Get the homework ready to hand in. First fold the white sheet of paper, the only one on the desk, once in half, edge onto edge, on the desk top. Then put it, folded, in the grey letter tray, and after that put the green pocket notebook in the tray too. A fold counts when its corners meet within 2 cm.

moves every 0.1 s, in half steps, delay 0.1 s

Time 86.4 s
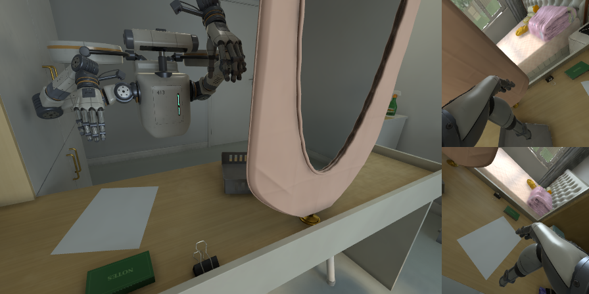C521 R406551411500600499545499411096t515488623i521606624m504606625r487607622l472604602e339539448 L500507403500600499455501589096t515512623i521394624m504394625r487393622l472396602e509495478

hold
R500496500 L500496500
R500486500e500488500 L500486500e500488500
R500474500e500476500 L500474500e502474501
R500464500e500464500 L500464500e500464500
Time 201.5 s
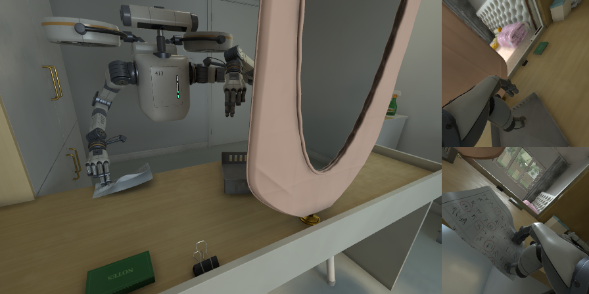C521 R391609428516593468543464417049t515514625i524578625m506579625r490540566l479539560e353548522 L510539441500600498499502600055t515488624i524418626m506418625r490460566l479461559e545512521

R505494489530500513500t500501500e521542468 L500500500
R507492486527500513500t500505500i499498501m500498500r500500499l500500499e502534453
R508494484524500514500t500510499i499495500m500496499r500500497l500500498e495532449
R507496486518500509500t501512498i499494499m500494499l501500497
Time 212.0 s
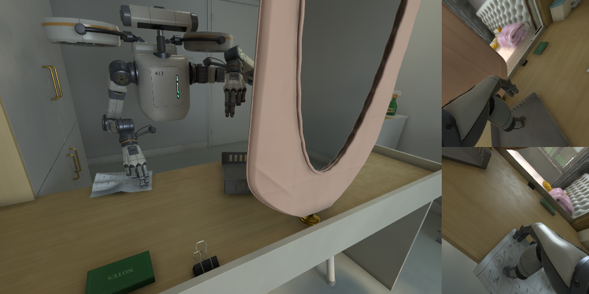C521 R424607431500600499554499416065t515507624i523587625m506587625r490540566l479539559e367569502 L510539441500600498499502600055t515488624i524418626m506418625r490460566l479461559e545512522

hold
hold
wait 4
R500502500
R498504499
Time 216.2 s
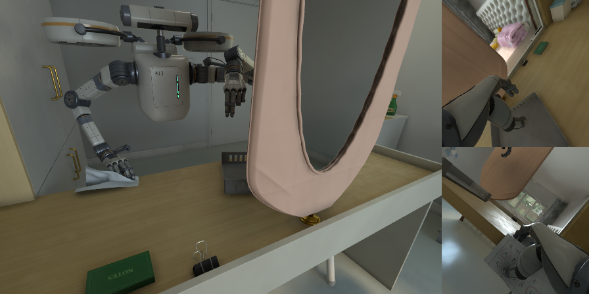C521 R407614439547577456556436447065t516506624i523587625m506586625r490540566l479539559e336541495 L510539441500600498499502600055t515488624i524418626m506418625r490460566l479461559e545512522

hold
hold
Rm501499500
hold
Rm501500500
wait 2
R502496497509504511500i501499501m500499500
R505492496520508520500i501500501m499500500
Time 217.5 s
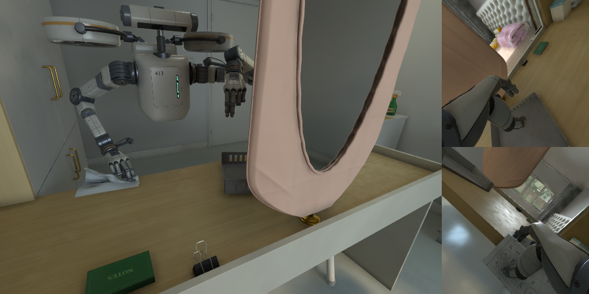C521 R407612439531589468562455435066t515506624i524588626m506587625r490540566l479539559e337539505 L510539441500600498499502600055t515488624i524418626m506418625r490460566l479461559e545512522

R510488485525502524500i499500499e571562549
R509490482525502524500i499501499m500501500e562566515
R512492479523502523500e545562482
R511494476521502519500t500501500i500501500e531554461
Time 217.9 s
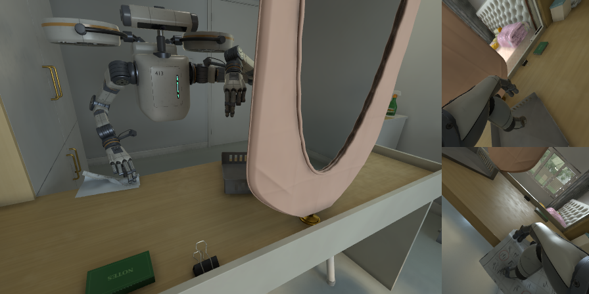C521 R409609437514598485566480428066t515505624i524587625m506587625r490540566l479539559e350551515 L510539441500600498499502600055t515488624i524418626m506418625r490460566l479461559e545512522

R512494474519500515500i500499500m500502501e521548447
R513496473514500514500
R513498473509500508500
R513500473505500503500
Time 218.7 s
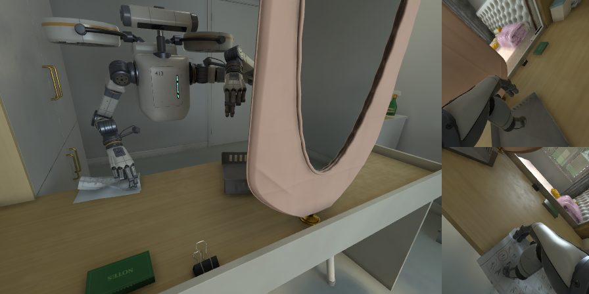C521 R413607427500600501567501426066t515506624i523587625m507586625r490540566l479539559e358565498 L510539441500600498499502600055t515488624i524418626m506418625r490460566l479461559e545512522

R507504483m500503501
R506504487m499503501
hold
R502504497
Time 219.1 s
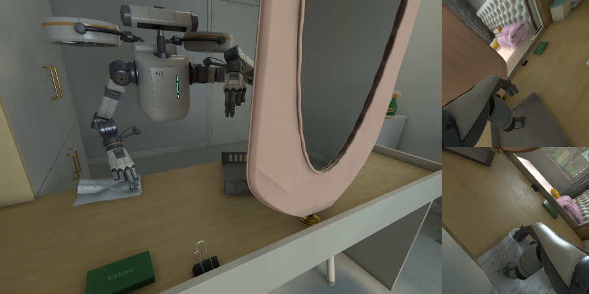C521 R415607424500600501567500426066t515506624i523587625m507586626r490540566l479539559e359567494 L510539441500600498499502600055t515488624i524418626m506418625r490460566l479461559e545512522

hold
R499504497
hold
Rm500503500
R501500498
R501494498t500506500i500494500m500496500
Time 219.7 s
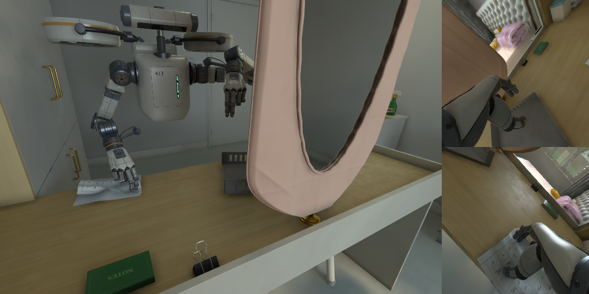C521 R415607424500600501567500426066t515506624i523587625m506587625r490540566l479539559e359567494 L510539441500600498499502600055t515488624i524418626m506418625r490460566l479461559e545512522

R499486497
R496480499497500498500t500506500i500495500
R488470499493502488500t500501500i500499500m500499499
R481460499491504482500t500505500i500497500m500497499r500500499
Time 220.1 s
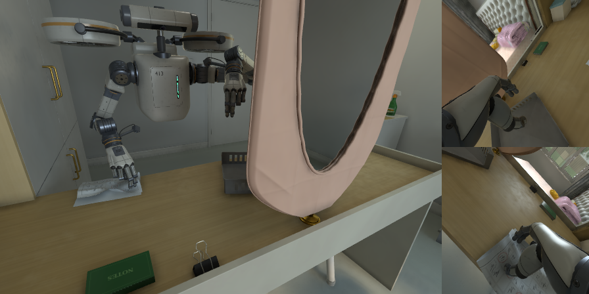C521 R415604423500600500567500426056t515512624i523582625m506583626r490540566l479539559e358567494 L510539441500600498499502600055t515488624i524418626m506418625r490460566l479461559e545512522

R476458501488504478500t500510499i500495500m500495499r500500497l500500498
R476458501487504477500t500501500i500499500m500498500r500501500l500500501
R477456502486506478500r500500501l500500501
R477460502487504480500m500501501
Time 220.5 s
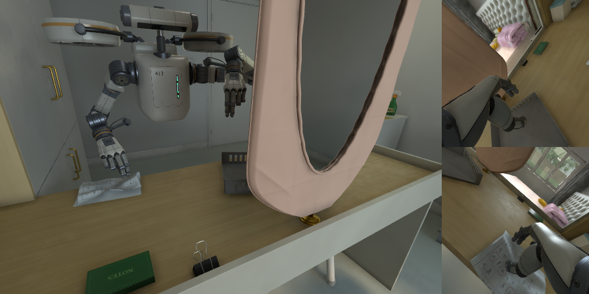C521 R410594423518598490563480425047t515517624i523579625m506580625r490540565l479539559e353560502 L510539441500600498500502600055t515488624i524418626m506418625r490460566l479461559e545512522

R486476500493502488500
Rt500499500
hold
R500502500500500500500
hold
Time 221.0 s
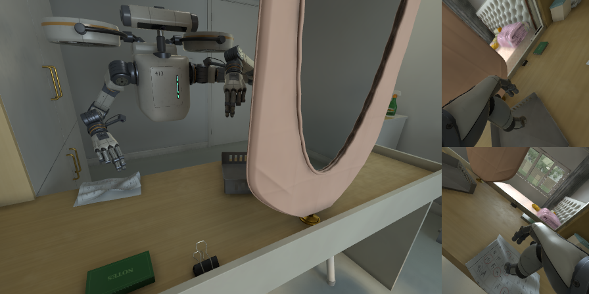C521 R408589423525596485560472425051t515514624i523580625m506581626r490540566l479539560e350556507 L510539441500600498499502600055t515488624i524418626m506418625r490460566l479461559e545512522

R501502503t500505500i500494500m500494500
R503506517499492502500i500490500m500489500
R505510532498482503500t500505500i500495500m500495500
R507516548496472502500t500504500i500496500m500495500e476464518
R509520559496466502500t500504500i500498500e473458518
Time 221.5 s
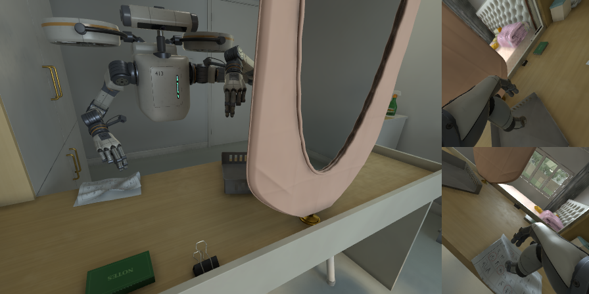C521 R409590427525596486565473429039t515518624i523572625m506572626r490540566l479539560e349553508 L510539441500600498499502600055t515488624i524418626m506418625r490460566l479461559e545512522

R508522563495464504500e479462517
R508524560495466504500t500501500e496478521
R506532545496474502500t500505499i500497500m500497499r500500499l500500499e503494517
R504540527499484502500t500501500i500499500m500499499r499500500l501500500e504502505
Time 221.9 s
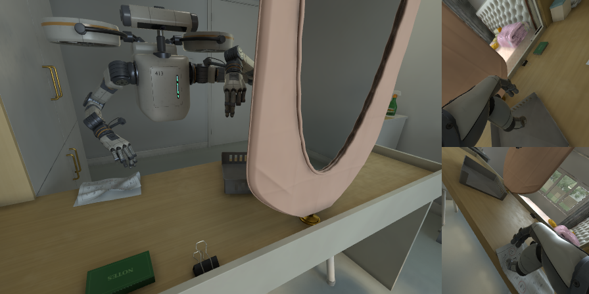C521 R410595440525596489582472449033t515522624i523570625m506570626r490540566l479539560e345546513 L510539441500600498500502600055t515488624i524418626m506418625r490460566l479461559e545512522

R502538511t500505499i500498499m500497499r500500499l500500499
R501532503t500500501i500501500m500502500r500500501l500500501
R500526500
R500520500i500502501m500502501
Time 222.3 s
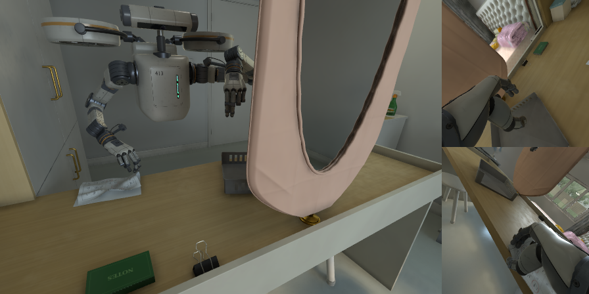C521 R411603444526596490585473455027t515525624i523568625m506568625r490540565l479539559e346547513 L510539441500600498499502600055t515488624i524418626m506418625r490460566l479461559e545512522

R500520500
R500518500l500500499
R500512500
hold
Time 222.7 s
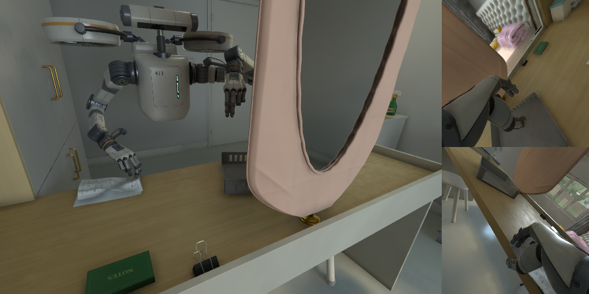C521 R411608444526596490585473455031t515524625i523570626m506570626r490540566l478539560e347549513 L510539441500600498499502600055t515488624i524418626m506418625r490460566l479461559e545512522

R500500500
hold
hold
hold
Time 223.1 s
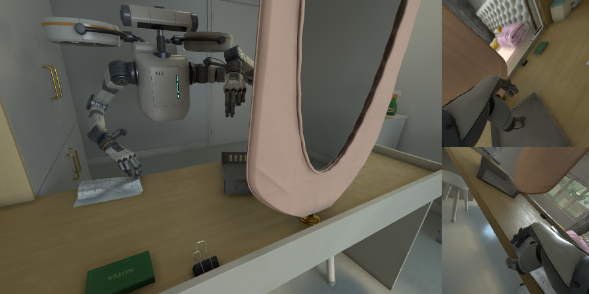C521 R411608444526596490585473455031t515524625i523570626m506570626r490540566l478539559e347549513 L510539441500600498499502600055t515488624i524418626m506418625r490460566l479461559e545512522

hold
hold
hold
hold
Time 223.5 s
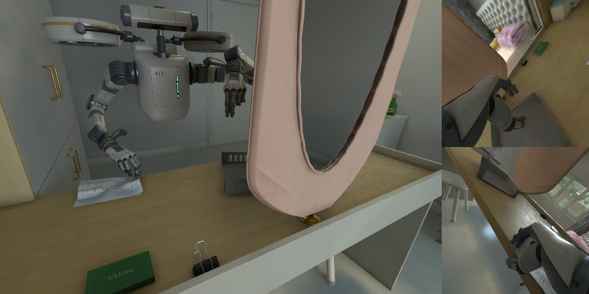C521 R411608444526596490585473455031t515524625i523570626m506570626r490540566l478539559e347549513 L510539441500600498499502600055t515488624i524418626m506418625r490460566l479461559e545512522

hold
R500496500
R500490500
R500484500
R498478499
R495464497
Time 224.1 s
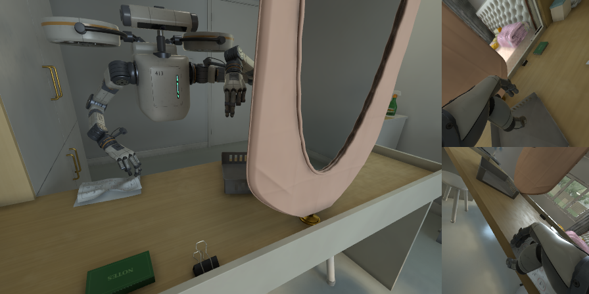C521 R411606444526596490585473455031t515524625i523570626m506570626r490540566l478539559e347548513 L510539441500600498499502600055t515488624i524418626m506418625r490460566l479461559e545512522

R492452494t500495500i500505500m500505500
R486448488499504497500t500487500i500513500m500513500e507498514
R481450478499512497500e530518527
R477466466499524497500e539528524
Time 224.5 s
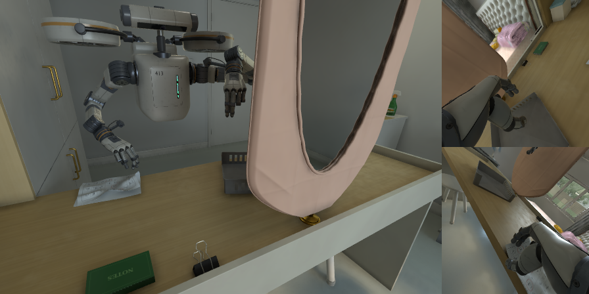C521 R409597442526596490584472454041t515519625i524576626m506576626r490540566l478539559e346546515 L510539441500600498499502600055t515488624i524418626m506418625r490460566l479461559e545512522

R471482457499532497500e532526514
R469490453499534497500e523522508
R469492453498536496500
R470492451498536496500
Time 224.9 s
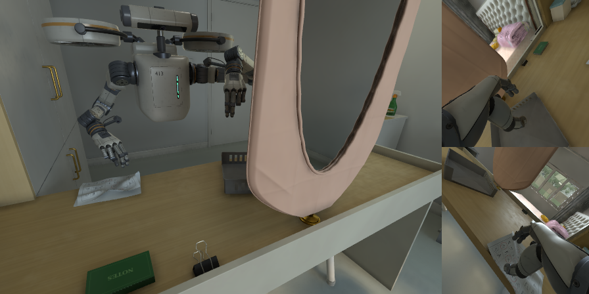C521 R403591433525595484572470437056t515511625i523583626m506583626r490540566l478539559e353551518 L510539441500600498499502600055t515488624i524418626m506418625r490460566l479461559e545512522

R472492455499534497500
R483496475498520499500
R494500491
R500500500
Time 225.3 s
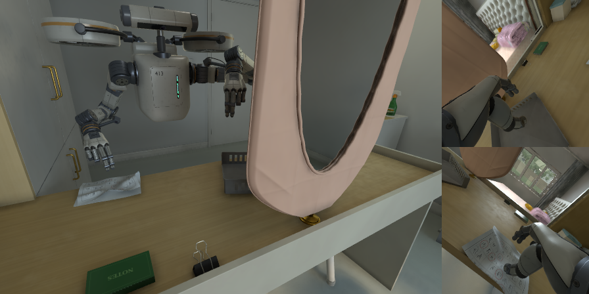C521 R397590424523595477555468423057t515511625i523583626m506583626r490540566l478539559e357556518 L510539441500600498499502600055t515488624i524418626m506418625r490460566l479461559e545512522

hold
R501502498502502501500t500496500i500503500m500503500
R499510490505506503500
R499518480509510508500
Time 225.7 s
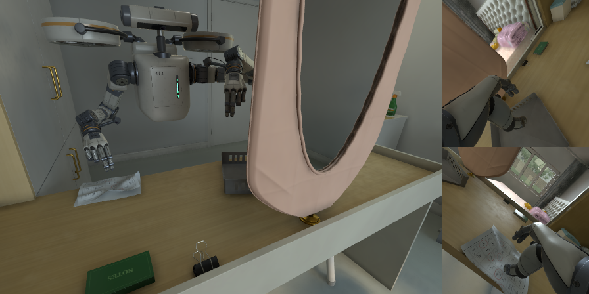C521 R397590424522595477554469422060t515509625i524584626m506584626r490540566l478539559e357556518 L510539441500600498499502600055t515488624i524418626m506418625r490460566l479461559e545512522

R498528467516516513500
R497534462519520515500m500499500
R498534470514516514500t500505500i500498500m500497500r500500499
R501534481511508512500t500500499i500500499m500500499
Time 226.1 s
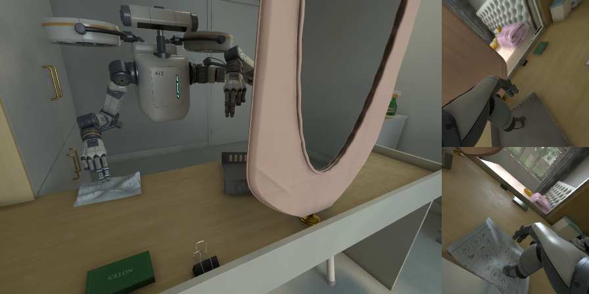C521 R396597417511598486546483413063t515508625i524586626m506585626r490540566l478539559e361563509 L510539441500600498499502600055t515488624i524418626m506418625r490460566l479461559e545512522

R503532488511502509500m500501500
R504530491511500509500t500498500i500501500m500502500
R503524495509500508500r500500501
R502518497508500506500
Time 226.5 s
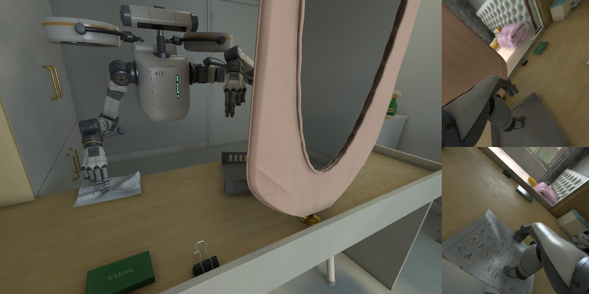C521 R397604415503600494545493411063t515508624i524586625m506586625r490540566l478539559e363567502 L510539441500600498499502600055t515488624i524418626m506418625r490460566l479461559e545512522

R502516497508500506500
R502516497507500504500
R501510498504500501500
R502504501
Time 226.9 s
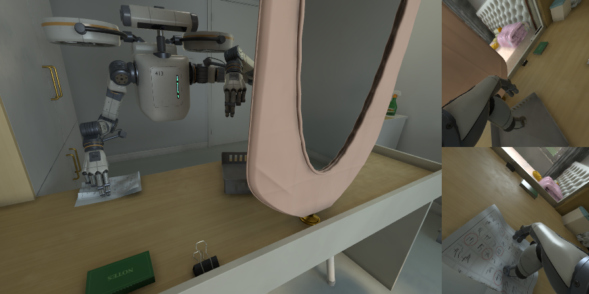C521 R397607414500600500545500411063t515508625i523586625m506586625r490540566l478539559e364569498 L510539441500600498499502600055t515488624i524418626m506418625r490460566l479461559e545512522

R506502506
R514502512500498500500
R524502518500496500500
R531502523500496500500
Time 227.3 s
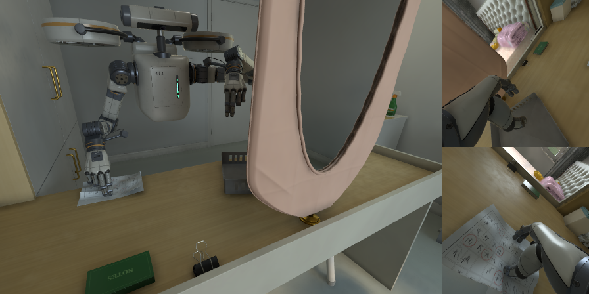C521 R399607416500600500546500411063t515508625i523586625m506586625r490540566l478539559e364569498 L510539441500600498499502600055t515488624i524418626m506418625r490460566l479461559e545512522

R531502525500496500500
R531502525500494500500
R531502525e503498514
R531502525501496498500e493494510
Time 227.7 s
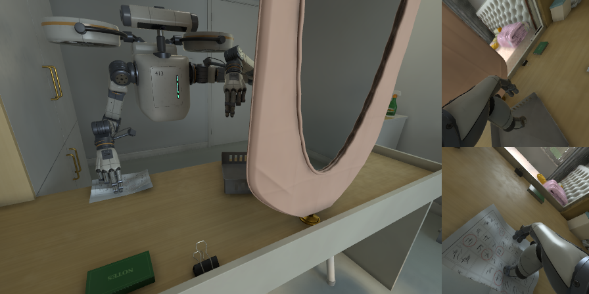C521 R405607421499600500549500413063t515508625i523586625m506586625r490540566l478539559e367569502 L510539441500600498499502600055t515488624i524418626m506418625r490460566l479461559e545512522

R531502525501494498500t501500499e496494509
R531502523
R520502513500498500500
hold
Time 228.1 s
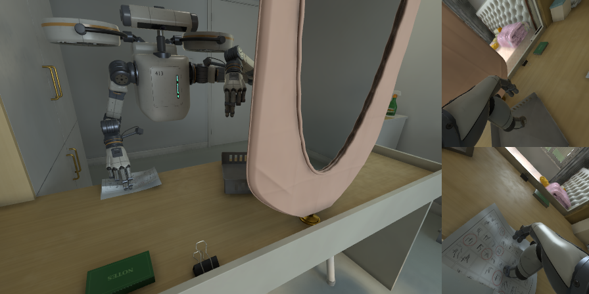C521 R412607426500600500552501414063t515508624i523586625m506586625r490540566l478539559e367569504 L510539441500600498499502600055t515488624i524418626m506418625r490460566l479461559e545512522

Rt500500501
hold
hold
hold
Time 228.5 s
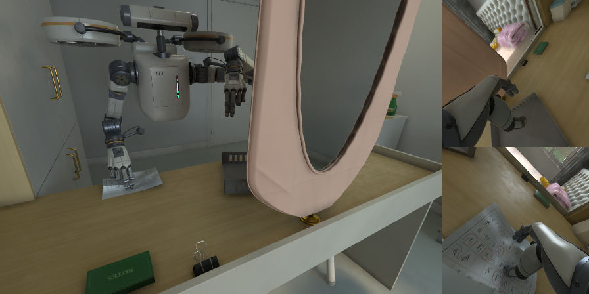C521 R412607426499600500552501414063t515508625i523586625m506586625r490540566l478539559e367569504 L510539441500600498499502600055t515488624i524418626m506418625r490460566l479461559e545512522

hold
R496502509
R491504518t500498500i500501500m501502500
R487504523497500498500
R487506523493500496500i500502500m500502501e476472537
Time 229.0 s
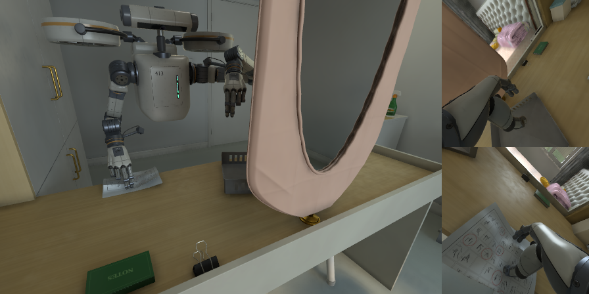C521 R411607428500600500552500415063t515508625i523586625m507586625r490540566l478539559e367568506 L510539441500600498499502600055t515488624i524418626m506418625r490460566l479461559e545512522

R490508522488500492500t499497500
R490512519482500488500i500501500
R491514518478500486500i500499500m500502500e476454547
R491514518480500487500m500501500e472456534
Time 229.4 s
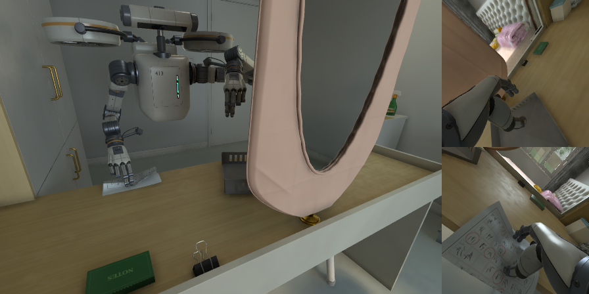C521 R409608432507599489552486415064t514508625i523587625m507587626r490540566l478539559e362561516 L510539441500600498499502600055t515488624i524418626m506418625r490460566l479461559e545512522

R491512513482500488500t501497500
R492510512483500489500t501498500
R491510513484500492500t501504500i500498500m500498500r500500499
R492510516484500492500t501509500i500495500m500495499r500500497l501501498
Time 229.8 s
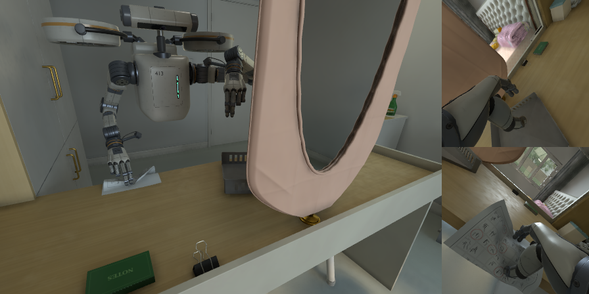C521 R408610435516596475550470419065t514507625i523587625m507588625r490540566l478539559e357552522 L510539441500600498499502600055t515488624i524418626m506418625r490460566l479461559e545512522

R492510516483500489500t501512499i500494500m500494499
R491512513483500489500i500494500m500495499
R492514512480500487500t501503500i500497500m500498500
R491514513478498486500t500495500i500499500m500501500r500500501l500499501
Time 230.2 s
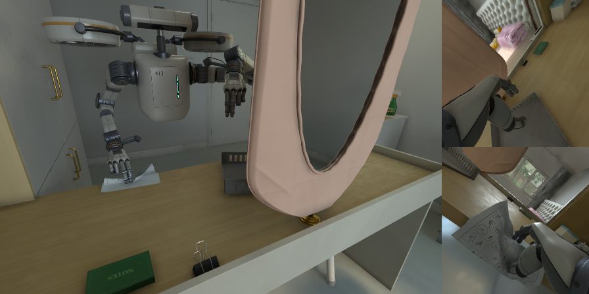C521 R407611437522591464548458423052t515517624i524584625m507583625r490540564l479540557e352547522 L510539441500600498499502600055t515488624i524418626m506418625r490460566l479461559e545512522

R492514512479498488500t500491500i500501500m500503501r500500502l500500502
R494512508481498490500t500491500i500501500l500500502
R497508505t500493500
R499504502497500498500t500495500
